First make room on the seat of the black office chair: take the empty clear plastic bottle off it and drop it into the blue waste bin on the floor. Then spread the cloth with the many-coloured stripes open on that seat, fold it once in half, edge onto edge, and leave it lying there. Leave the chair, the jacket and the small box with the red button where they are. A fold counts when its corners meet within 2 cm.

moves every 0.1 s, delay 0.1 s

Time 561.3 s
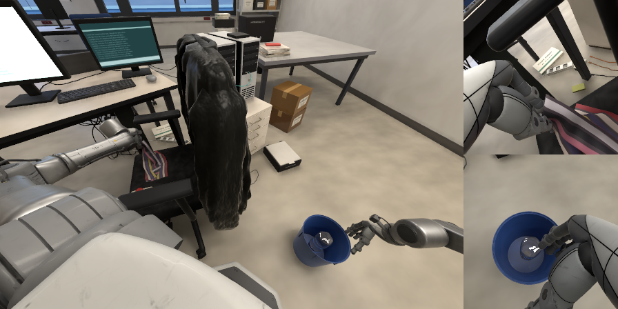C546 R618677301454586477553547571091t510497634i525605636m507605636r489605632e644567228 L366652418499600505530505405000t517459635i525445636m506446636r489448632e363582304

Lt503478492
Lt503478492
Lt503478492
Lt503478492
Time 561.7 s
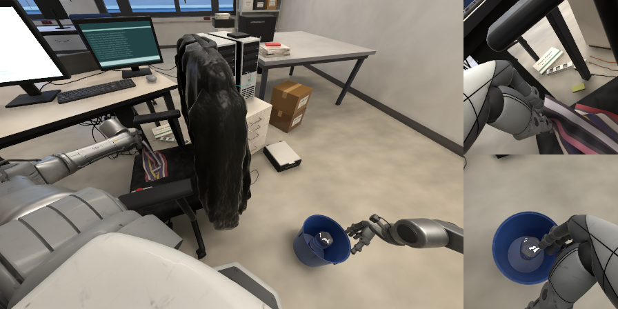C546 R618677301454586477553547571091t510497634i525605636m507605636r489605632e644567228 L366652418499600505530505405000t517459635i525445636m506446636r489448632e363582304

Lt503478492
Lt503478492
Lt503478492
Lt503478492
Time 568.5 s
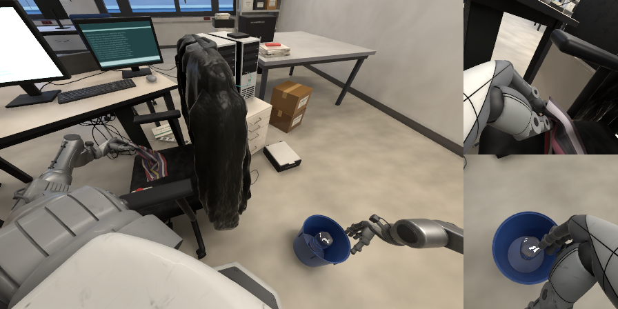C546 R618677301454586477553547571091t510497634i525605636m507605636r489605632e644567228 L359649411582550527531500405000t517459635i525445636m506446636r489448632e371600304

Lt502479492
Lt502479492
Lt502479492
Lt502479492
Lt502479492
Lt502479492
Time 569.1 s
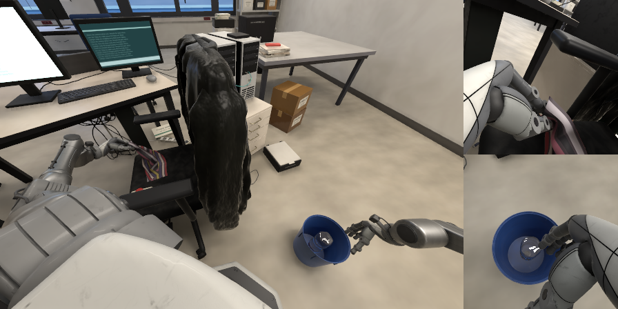C546 R618677301454586477553547571091t510497634i525605636m507605636r489605632e644567228 L359649411582550527531500405000t517459635i525445636m506446636r489448632e371600304

Lt502479492
Lt502479492
Lt502479492
L499500500499500501500t502479492
L496503503497499504500t502479492
L494506505496497507500t502479492
L494508505495497509500t502479492
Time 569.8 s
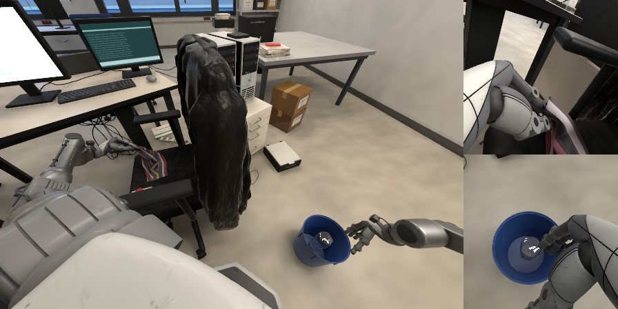C546 R618677301454586477553547571091t510497634i525605636m507605636r489605632e644567228 L358650413580554526532499405000t517459635i525445636m506446636r489448632e371599306

L494508506494497510500t502479492
L494508507493497510500t502479492
L496508506493497509500t502479492
L498508507494497509500t502479492
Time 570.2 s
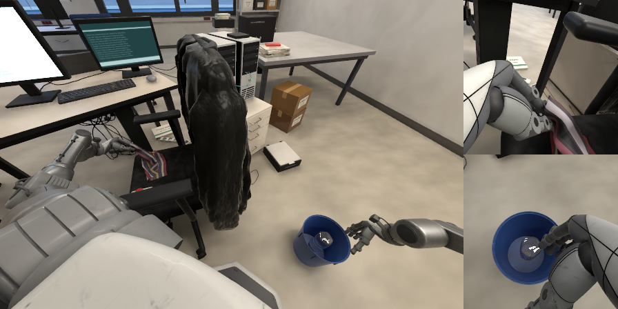C546 R618677301454586477553547571091t510497634i525605636m507605636r489605632e644567228 L355656415570567524537494407000t517459635i525445636m506446636r489448632e370596307

L500509507493498510500t502479492
L502509507492499510500t502479492e500489510
L503508507492499509500t502479492e501489512
L503509506492499509500t502479492
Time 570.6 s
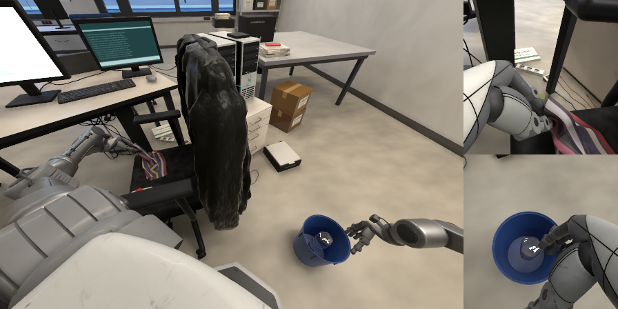C546 R618677301454586477553547571091t510497634i525605636m507605636r489605632e644567228 L355660418560579517540489409000t517459635i525445636m506446636r489448632e370592311

L503508507493499509500t502479492
L503507506494499508500t502479492
L503504504495499506500t502479492
Lt502479492
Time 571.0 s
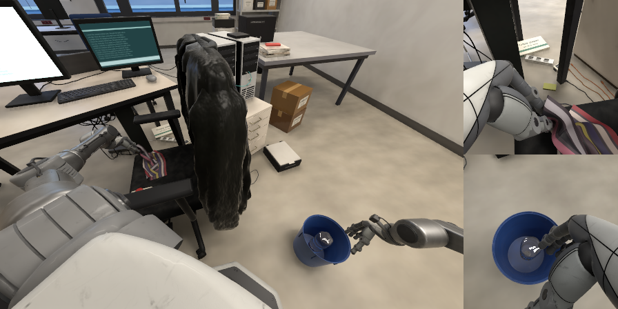C546 R618677301454586477553547571091t510497634i525605636m507605636r489605632e644567228 L355665421550586509543485411000t517459635i525445636m506446636r489448632e372590316

L501499500t502479492
L500499499t502479492
Lt502479492
Lt502479492
Lt502479492
Lt502479492
L501499499500503501500t502479492
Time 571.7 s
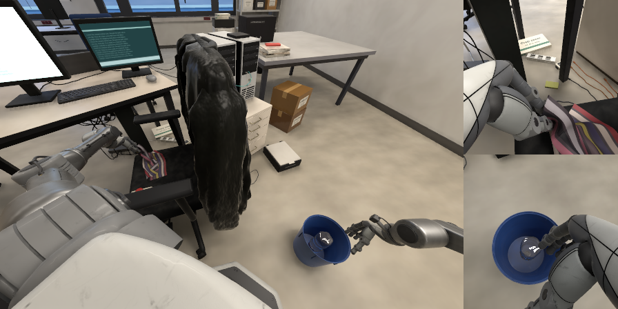C546 R618677301454586477553547571091t510497634i525605636m507605636r489605632e644567228 L355665421548587508543484411000t517459635i525445636m506446636r489448632e372589317

L503499499501508504500t502479492
L504498500501511506500t502479492
L505498500501513507500t502479492
L505498500502514508500t502479492
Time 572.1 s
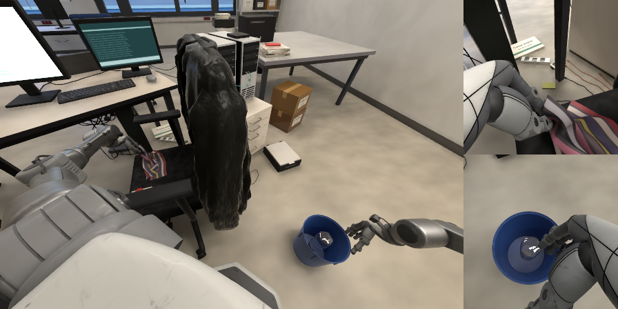C546 R618677301454586477553547571091t510497634i525605636m507605636r489605632e644567228 L356665421543590503533488406000t517459635i525445636m506446636r489448632e373590318

L505499499502514508500t502479492
L505498499501514507500t502479492
L505498500501514507500t502479492
L505498500502514508500t502479492
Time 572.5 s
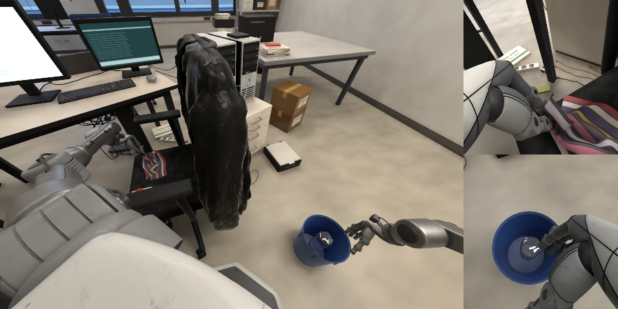C546 R618677301454586477553547571091t510497634i525605636m507605636r489605632e644567228 L358666421532595497512492401000t517459635i525445636m506446636r489449632e374590320

L505499499502514508500t502479492
L505499498501515508500t502479492
L505499499501514507500t502479492
L505498499501514507500t502479492
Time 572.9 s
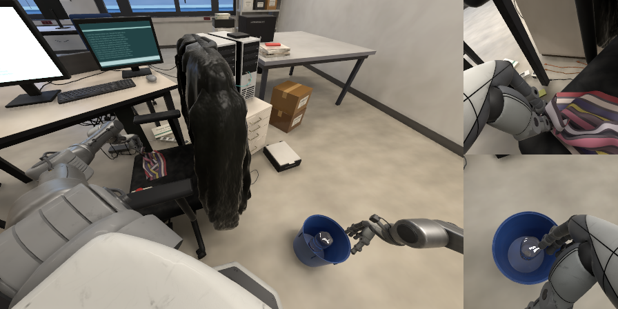C546 R618677301454586477553547571091t510497634i525605636m507605636r489605632e644567228 L359666421521598494493495400000t517459635i525445636m506446636r489449632e376590322

L505498498502514508500t502479492
L505498499502514508500t502479492
L505499499501513507500t502479492
L504499499501509504500t502479492
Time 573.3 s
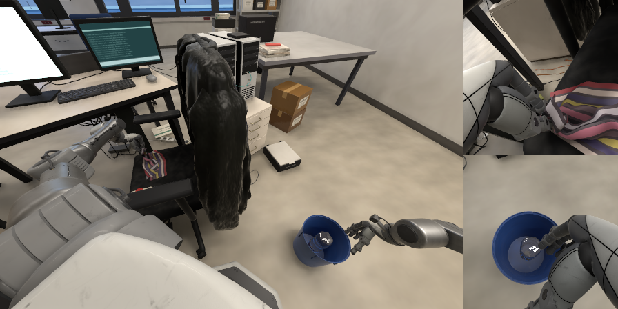C546 R618677301454586477553547571091t510497634i525605636m507605636r489605632e644567228 L361666421506600493471495405000t517459635i525445636m506446636r489449632e376590322

Lt502479492
L500499499500501500500t502479492
Lt502479492
Lt502479492
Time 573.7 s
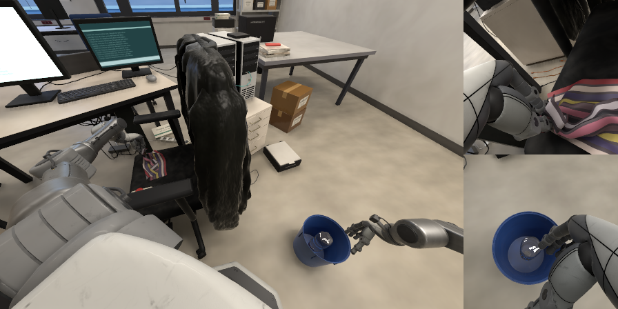C546 R618677301454586477553547571091t510497634i525605636m507605636r489605632e644567228 L361666421503600493465495406000t517459635i525445636m506446636r489449632e377590323

Lt502479492
Lt502479492
L501499499500497501500t502479492
L502501501499491502500t502479492
L503502503499488502500t502479492
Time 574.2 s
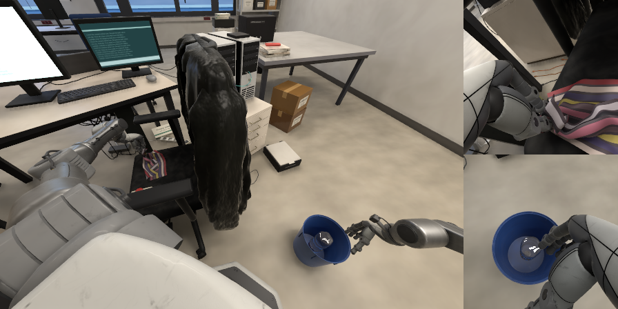C546 R618677301454586477553547571091t510497634i525605636m507605636r489605632e644567228 L362667421503600493469494405000t517459635i525445636m506446636r489449632e376590323

L503503504500487502500t502479492e497497498
L503503504500486502500t502479492e497497498
L503502504500486502500t502479492e499501499
L504503504500487502500t502479492
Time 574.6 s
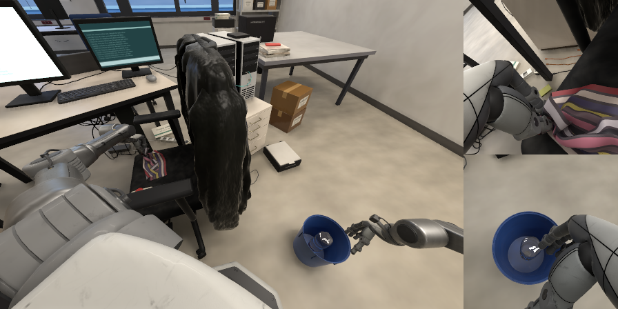C546 R618677301454586477553547571091t510497634i525605636m507605636r489605632e644567228 L363668423501600492489492401000t517459635i525445636m506446636r489449632e375589321

L504503504500488502500t502479492
L503501503500491502500t502482494i497510496m501504498r500498500
Lt500495497i500495500m501494499r500489501
L500499499500499500500t498510499i500485500m501481501r500484500
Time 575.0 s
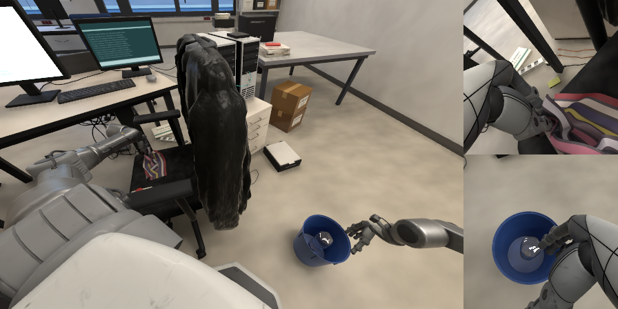C546 R618677301454586477553547571091t510497634i525605636m507605636r489605632e644567228 L364670425500600491504491400000t517458635i525445636m506446636r489448632e375590321

L500499499t497517500i500482500m500485500r500482500
Lt497517500i499484499m500486499r500490499
Lt499508500i499492499m500493499r500491500
Lr500495500
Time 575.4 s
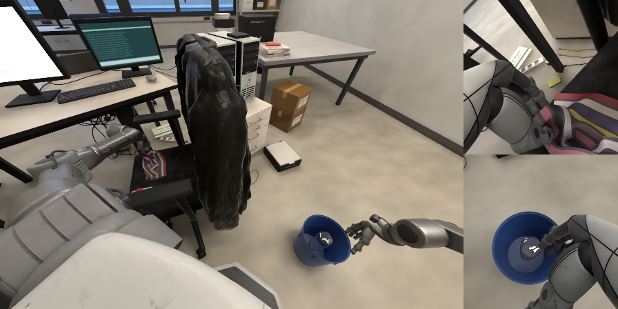C546 R618677301454586477553547571091t510497634i525605636m507605636r489605632e644567228 L364670425500600491505491401031t515473634i525425635m507427635r489428631e375590321

hold
L500494498501499500500
L501486495501498500500
L504479492502496501500t499503500i500497500m500497500r500496500
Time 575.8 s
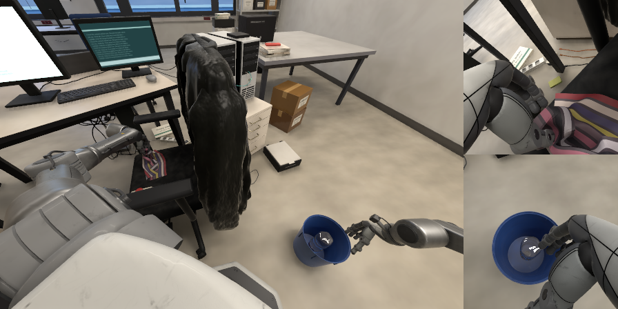C546 R618677300454586477553547571091t510497634i525605636m507605636r489605632e644567228 L364668424500600492506492401034t514474634i524424635m507424635r489424632e375590320

L510477489503492501500t499507500i500494500m500493500r500493500
L518483487503490500500t500503500i500498500m500498500r500497500
L525494486502488500500t499504500i500497500m500497500r500497500
L528501486501487500500t500502500
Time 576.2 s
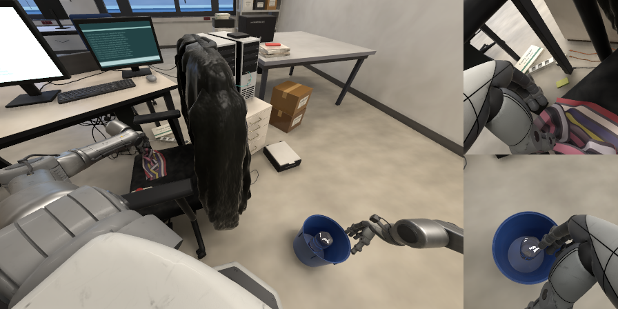C546 R618677301454586477553547571091t510497634i525605636m507605636r489605632e644567228 L369661420500600496518496402043t514479634i524420635m507420635r489419632e368586313

L529503487501486500500t499505500i500494500m500494500r500495500
L530504487501486500500t500502500i500498500m499498500r500498500
L530504487501487500500t499504500i500496500m499496500r500496500
L528503488501488500500t500502500i500498500m500498500r500498500
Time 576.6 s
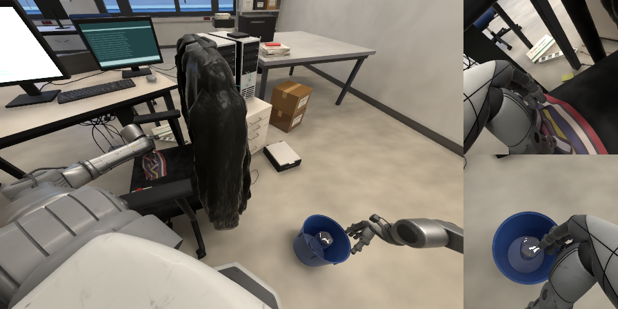C546 R618677301454586477553547571091t510497634i525605636m507605636r489605632e644567228 L382662415500600498539498408051t513483634i524415635m506415635r489415632e369594307

L524503489501489500500t499505500i500495500m500495500r500495500
L517502492501492500500t499507499i500493500m500493500r500493500
L508500496t498510499i500490500m500491500r500490500
Lt498510500i500490500m500490500r500490500
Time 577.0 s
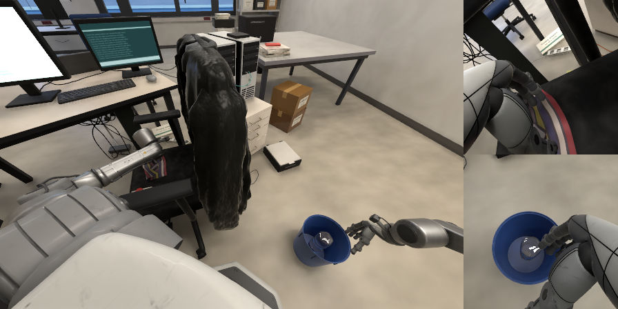C546 R618677301454586477553547571091t510497634i525605636m507605636r489605632e644567228 L391664411500600500551500414065t512489634i524408635m506408635r489408632e372602306

Lt498511500i500490500m500489500r500489500
Lt498510500i500490500m500489500r500490500
Lt498510500i500490500m500489500r500490500
Lt499510499i500490499m500490499r500490499
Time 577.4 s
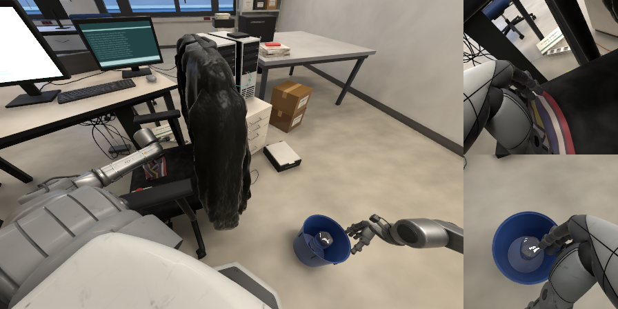C546 R618677301454586477553547571091t510497634i525605636m507605636r489605632e644567228 L391664411500600500551500414090t510502634i525396635m506396635r489395632e373602306

Lt499510496i500490496m500490497r500489497
Lt499511495i500490495m500490495r500490495e496489505
L501499500t499512494i500490494m500489494r500493495e490472511
Lt499511495i500488492m500489493r500493495e488461516
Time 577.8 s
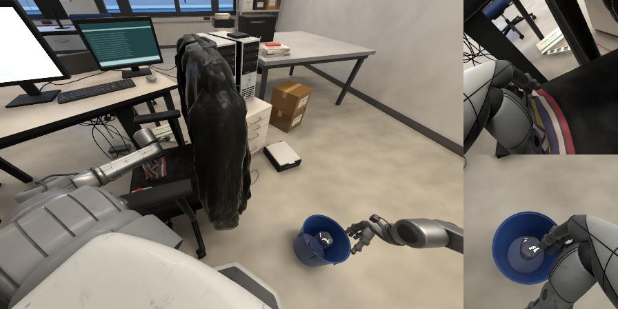C546 R618677301454586477553547571091t510497634i525605636m507605636r489605632e644567228 L391664411500600499551499414104t508515630i524385634m506382632r488382629e372600306

Lt499511495i501486490m500489492r500493494e490458519
Lt499510492i500488489m500490492r500490492e493458518
Lt499512490i500488488m500490491r500489491e497461519
Lt499509491i500489489m500491491r500488491e500462519
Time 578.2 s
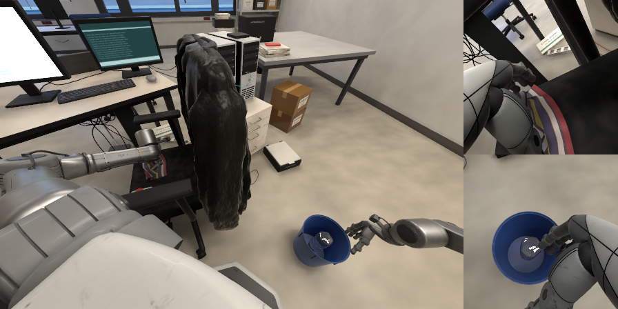C546 R618677301454586477553547571091t510497634i525605636m507605636r489605632e644567228 L391664411500600500551500414104t506532622i525367621m507366621r488370619e367583313

Lt500506495i500492492m500492492r500491493e503465519
Lr500493493e505471517
Le505479513
hold
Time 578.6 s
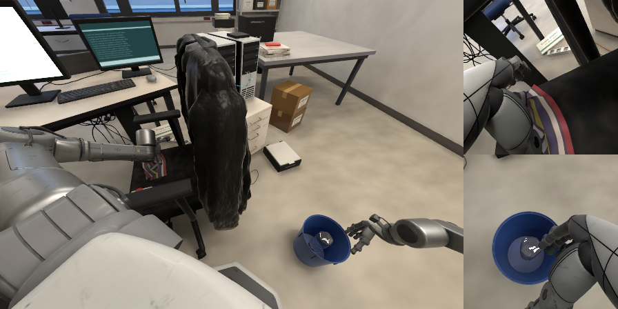C546 R618677301454586477553547571091t510497634i525605636m507605636r489605632e644567228 L391664411500600500551500414104t506539615i525358612m507357612r488358609e368568321

hold
hold
L499506499
L499514499
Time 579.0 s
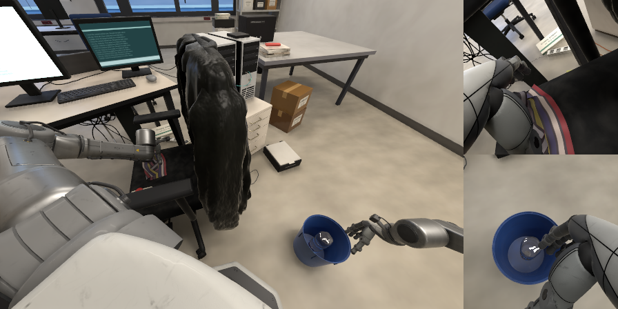C546 R618677301454586477553547571091t510497634i525605636m507605636r489605632e644567228 L391664411500600500551499414104t506539615i525358611m507357612r488357608e369565322

L500519499
L500521499
L501521499500501500500
L500520499
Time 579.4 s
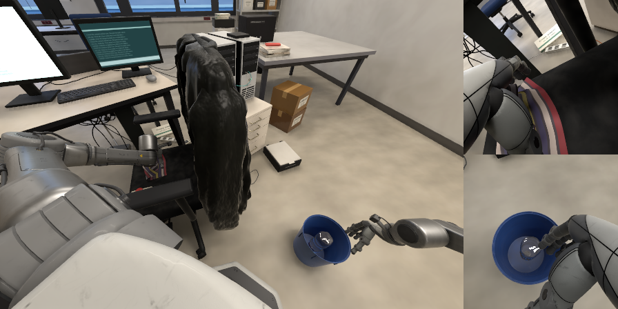C546 R618677301454586477553547571091t510497634i525605636m507605636r489605632e644567228 L391673411500600499551499414104t506539615i525358611m507357612r488357608e370572322

L500515499
L500510499
L500505499
hold
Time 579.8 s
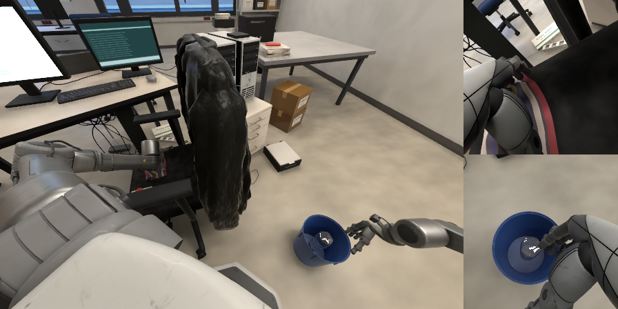C546 R618677301454586477553547571091t510497634i525605636m507605636r489605632e644567228 L391680411500600499550499414104t506539615i525358611m507357612r488357608e371579322

hold
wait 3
L500500499
L501501500500499500500
L501502500
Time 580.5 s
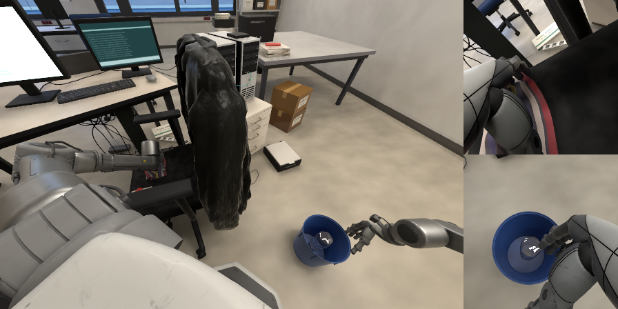C546 R618677301454586477553547571091t510497634i525605636m507605636r489605632e644567228 L391680411500600499550499414104t506539615i525358611m507357612r488357608e371580321

L500502499
hold
L500502498
L500502499
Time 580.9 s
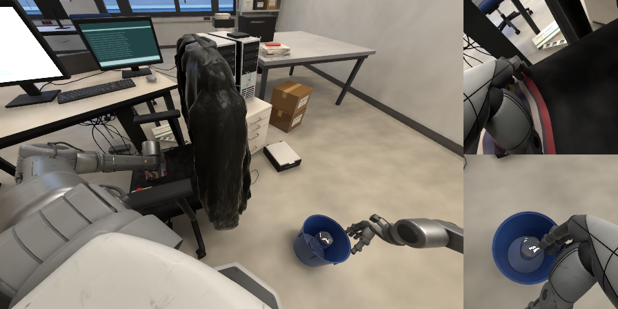C546 R618677301454586477553547571091t510497634i525605636m507605636r489605632e644567228 L391681411500600499551499414104t506539614i525358611m507357612r488357608e372581322

L501502498
L502503493m500501501
L505502488501501500500
L506502484
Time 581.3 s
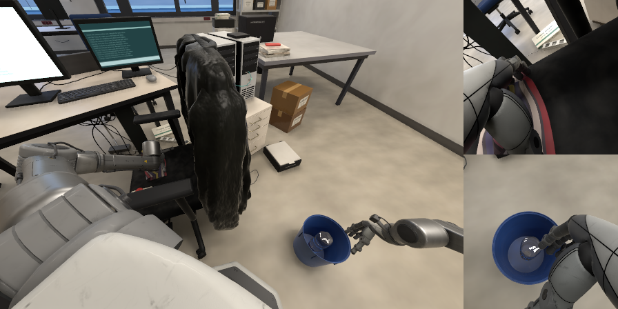C546 R618677301454586477553547571091t510497634i525605636m507605636r489605632e644567228 L391681410501600498551498414104t506540614i525358611m507356611r488357608e372581322

L507502483501502500500
L508502482
L509502482501502500500
L511502484500502500500m500502502
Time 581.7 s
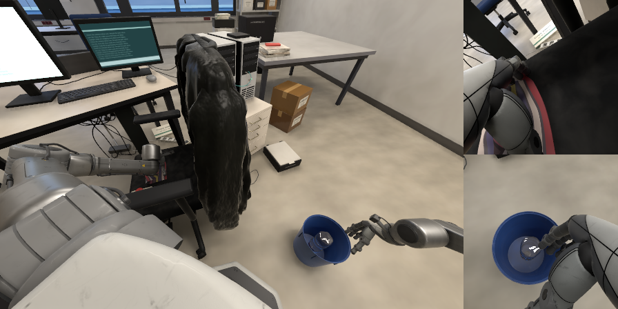C546 R618677301454586477553547571091t510497634i525605636m507605636r489605632e644567228 L394681404501600498549498413104t506539614i525358611m507356612r488357608e369580319

L513502486500502500500
L515502490501503500500m500503502
L518502494501504500500m500504502
L519502499500503500500
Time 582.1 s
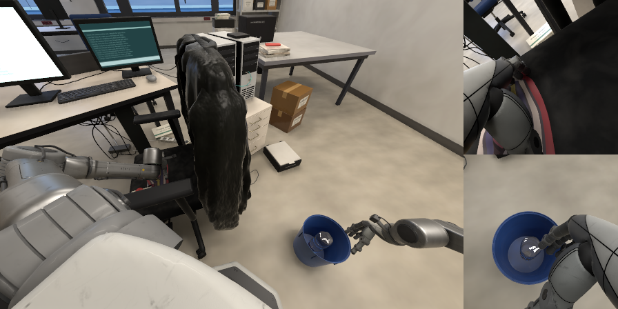C546 R618677301454586477553547571091t510497634i525605636m507605636r489605632e644567228 L399681399500600498546498411104t506540614i525358611m506356612r488357608e368579317

L519502502500503500500
L519502503501504500500m501503502
L519502504501504500500m502504502
L518502504500503499500m502503502
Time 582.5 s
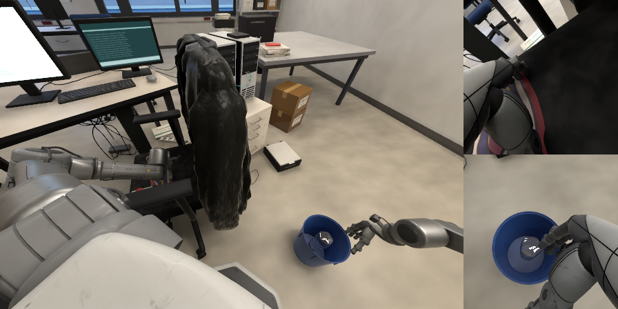C546 R618677301454586477553547571091t510497634i525605636m507605636r489605632e644567228 L407681400500600499541499409104t506540614i525358611m505357612r488357608e370582319

L518502505500503499500
L519502505500503500500m503502502
L519501504500503500500
L519502504500504499500
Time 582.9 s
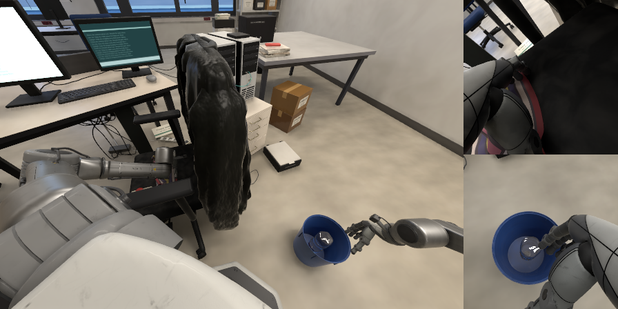C546 R618677301454586477553547571091t510497634i525605636m507605636r489605632e644567229 L413681402500600499537499407104t506540614i525358611m505357612r488357608e373585321

L518502504500504499500
L517502504500503500500m502503502
L514502503500502500500
L509502501m503503502
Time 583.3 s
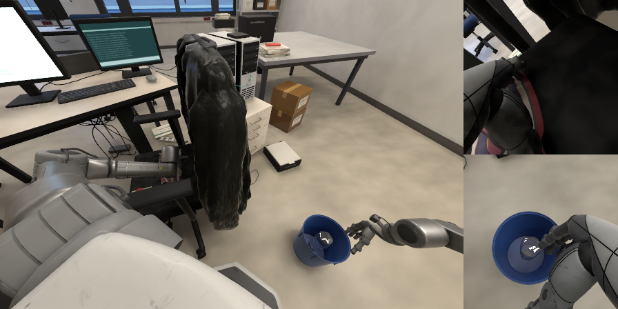C546 R618677301454586477553547571091t510497634i525605636m507605636r489605632e644567229 L421681404499600499532499405104t506540614i525358611m506357612r488357608e376588323

L503502499500501499500t500499500
hold
L501502499
Lm501502501
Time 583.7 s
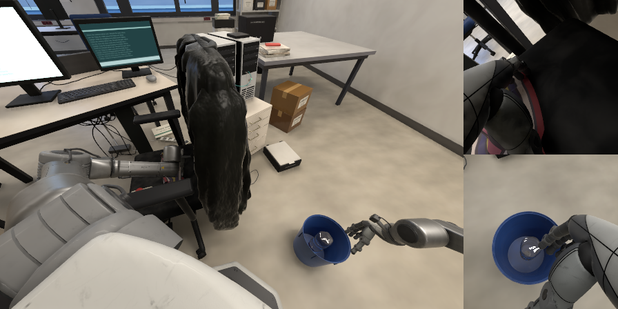C546 R618677301454586477553547571091t510497634i525605636m507605636r489605632e644567228 L423681405500600499531499405104t506539614i525358611m507358612r488357608e376589324

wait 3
L501494499
L500485499t500499501i500502502m500502503r500502502
L499476500t500497502i500505506m499504505r500505506
L498469500t501494505i500508508m498507507r500508508
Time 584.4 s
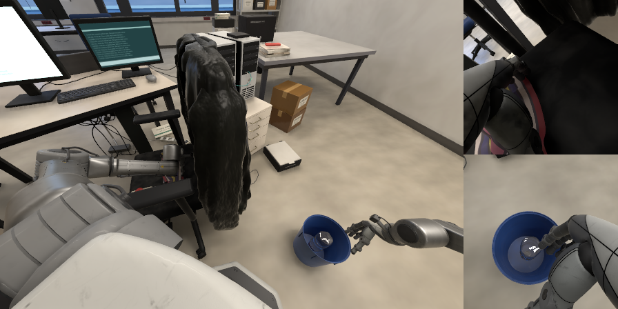C546 R618677301454586477553547571091t510497634i525605636m507605636r489605632e644567228 L424678404500600499531499405104t506538616i525358612m508359614r488357608e375587324

L492469500499499500500t501492508i500510509m499509508r500510509
L484472501498498499500t501489509i500511509m500510509r500511509e493469503
L476479502497497499500t501489506i500511508m500510508r500511509e493469501
L470486503497496499500t501489504i500511507m500511507r500511508e494473500
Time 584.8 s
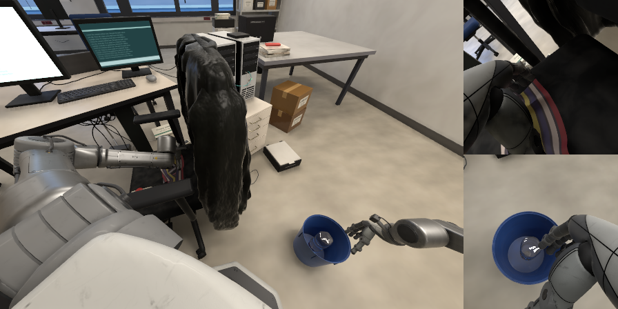C546 R618677301454586477553547571091t510497634i525605636m507605636r489605632e644567228 L420666405501600498532498405104t507529624i525369623m507369624r488369619e372575324

L468489504496496498500i500511507m500511507r500510507e495477499
L468490504496496498500i500511507m500511507r500510506e497479500
L467490503497495499500t500498500i500511505m500511504r500511504
L466491504497495499500t500497502i500511503m500511502r500511502
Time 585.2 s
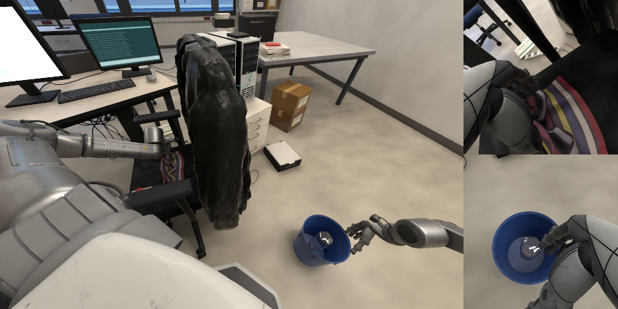C546 R618677301454586477553547571091t510497634i525605636m507605636r489605632e644567228 L407662406504600492537491408104t508517629i525383633m507383634r489382629e369564323

L467493504496496498500t501493504i500510501m500510500r500511501
L467495505495495498500t501491504i500510500m500510500r500510500
L467496506494495498500t501490503i500510500m500510500r500510500
L467497507494495497500t502490501i500510500m500510500r500510500
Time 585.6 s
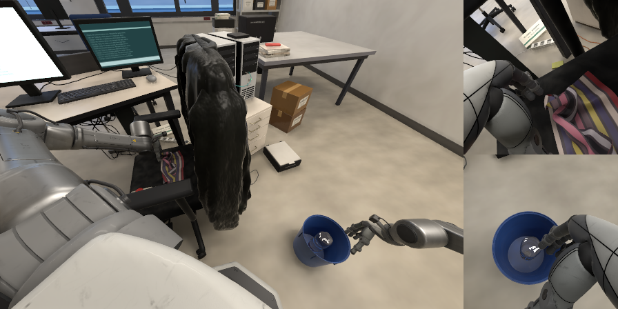C546 R618677301454586477553547571091t510497634i525605636m507605636r489605632e644567228 L392659408508599486544484412097t509511632i524398636m506398635r489397632e369557323

L467498508494495497500t501491500i500510500m500511500r500510500
L469500508494495497500t501491500i500509500m500510500r500510500
L474500507495495498500t501491500i500504500m500505500r500505500
L480500505496496499500t502490500i500503500m500503500r500503500
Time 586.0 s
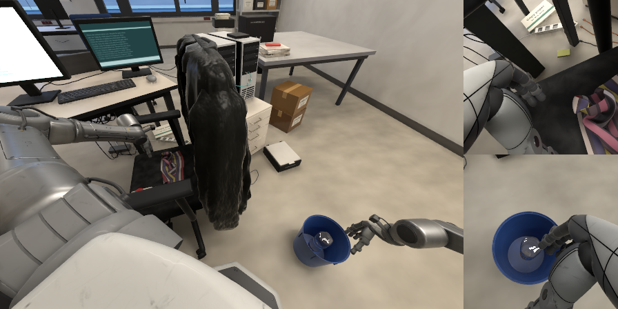C546 R618677301454586477553547571091t510497634i525605636m507605636r489605632e644567228 L379659411514597478548474416074t510500634i524410636m506410635r489409631e370557326

L489499502498498499500t502490500
L496499500t500494500i500504499m500503499
L499498499t501482499i500511499m500506499
Lt500498500i500499500m500499500
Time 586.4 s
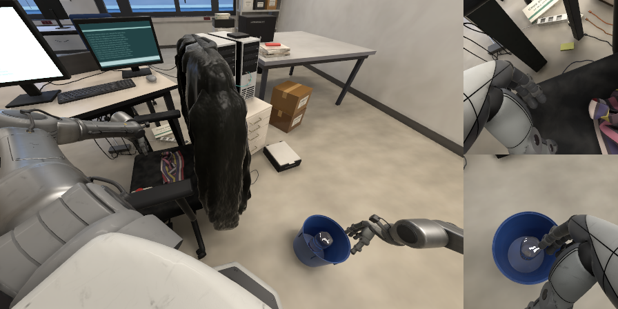C546 R618677301454586477553547571091t510497634i525605636m507605636r489605632e644567228 L372660413518595474551468420056t512487634i524415635m506415635r489413631e372560327

L501498499501500501500t500502500i500498500m500500501r500502500
L507498496505502503500t499502500
L515498491509504505500t500500501
L522497487512506506500t500499500
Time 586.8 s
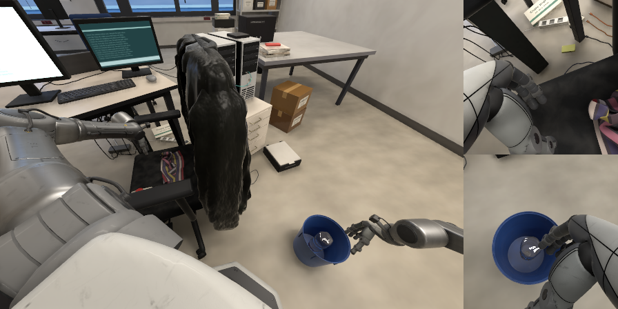C546 R618677300454586477553547571091t510497634i525605636m507605636r489605632e644567228 L373659413515596477551472419050t513483634i524417635m506416635r489415631e371559326

L527498485514507507500
L529499485515507507500
L529499485515508506500
L529499485515508506500
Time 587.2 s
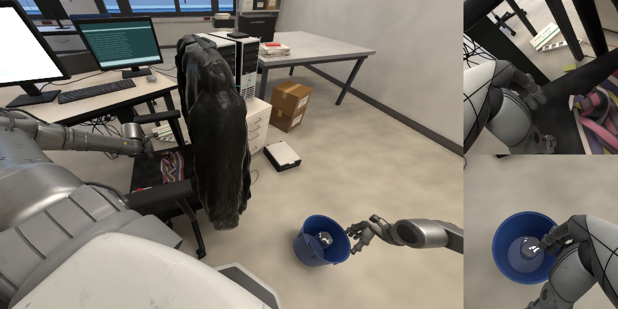C546 R618677301454586477553547571091t510497634i525605636m507605636r489605632e644567228 L383659408502600495545495411049t513482634i524417635m506417635r489415631e367555320

L528500485515507506500
L526507486515507506500e494532485
L523515488513507505500
L514524492508504503500
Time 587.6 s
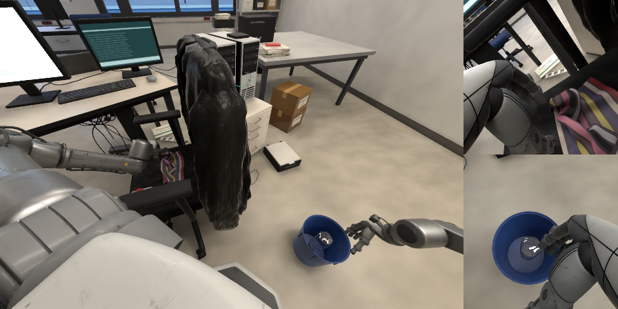C546 R618677301454586477553547571091t510497634i525605636m507605636r489605632e644567229 L395660403493598518533519408049t513482634i524417635m506417636r489415631e363563313

L504529497
L501525499501500500500
L500517499
L500507499
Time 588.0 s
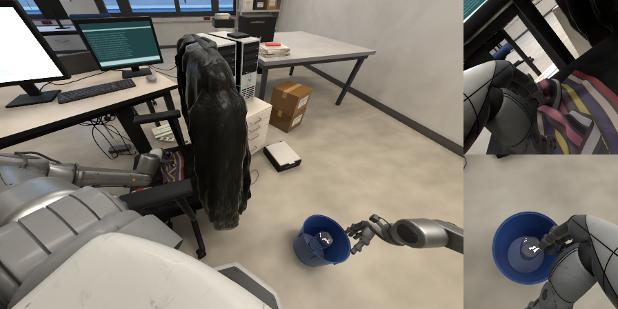C546 R618677301454586477553547571091t510497634i525605636m507605636r489605632e644567228 L399671401491596525529527408049t513482634i524417635m506417636r489415631e364579309

L500501499
hold
hold
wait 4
L500500500
